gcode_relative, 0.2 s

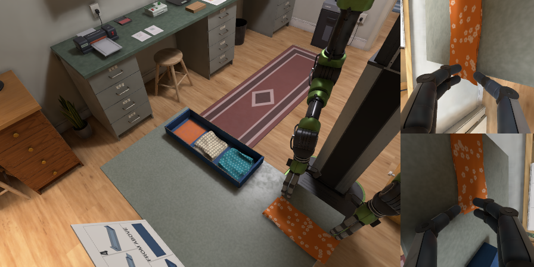R 497 -67 38, 73 21 -65, 67 -3 74, 22, tips 0 -20 145, 12 18 147, -12 19 146. L 506 139 37, 71 -28 -65, -66 4 -75, 22, tips 0 20 146, 12 -19 147, -12 -19 146. Base. Camera 1009 38 950, -41 -49 -77, -71 70 -7

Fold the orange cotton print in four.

T1 G91 G1 X-12.6 Y-9.4 Z15.1 A-3.1 B-0.7 C3.2 S21.9
T2 G91 G1 X-9.2 Y8.7 Z3.5 A2.0 B-1.0 C-5.3 S22.1
